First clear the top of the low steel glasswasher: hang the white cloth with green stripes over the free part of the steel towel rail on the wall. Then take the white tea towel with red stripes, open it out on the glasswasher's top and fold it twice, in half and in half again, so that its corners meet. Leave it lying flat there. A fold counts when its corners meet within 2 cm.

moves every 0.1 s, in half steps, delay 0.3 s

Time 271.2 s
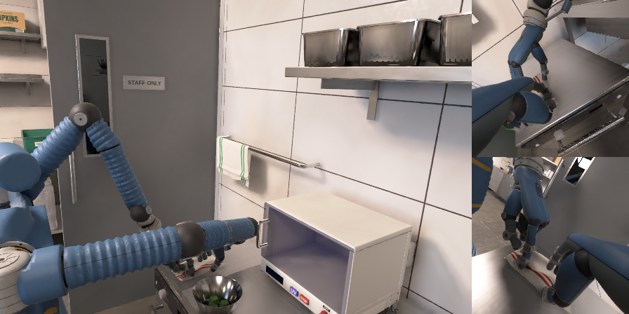C513 R477703589481597516428475564050t526537698i537613699m507612699r478614694e467615474 L437703564487599491417484447000t556376651i549325693m510435603r481439595e362537546

L473514495
L472514493
L475514495i500505502
L477516496
Rt500495500
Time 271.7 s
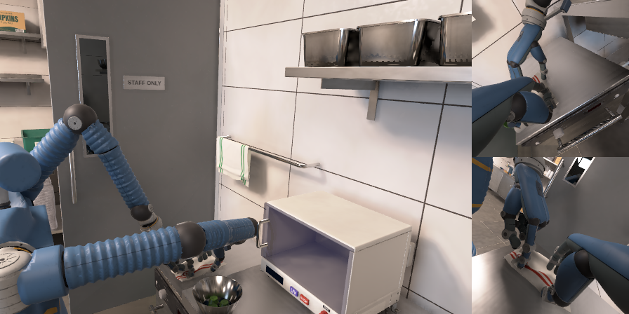C513 R477703589481597516428475564049t527537698i537613699m507612699r478614694e467615474 L435703563486599491417483447000t556376651i551323693m510435603r481439595e362537540

L482514500i499506502
hold
Rt500495501
Li499505502
hold
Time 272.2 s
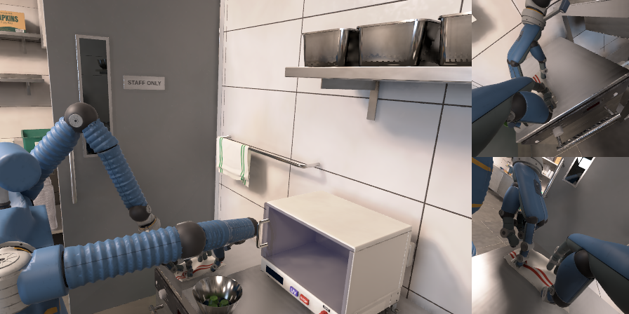C513 R477703589481597516428475564050t526537698i537613699m507612699r478614694e467615474 L434703563486599491417484447000t556376651i551324693m510435603r481439595e362536544

R498496498500500500500
R497494496
R500490498502502502500 Li500503501
R502482502502504502500 Li500502501
R508472511505510503500t501500500
R516468521505516503500t500503499
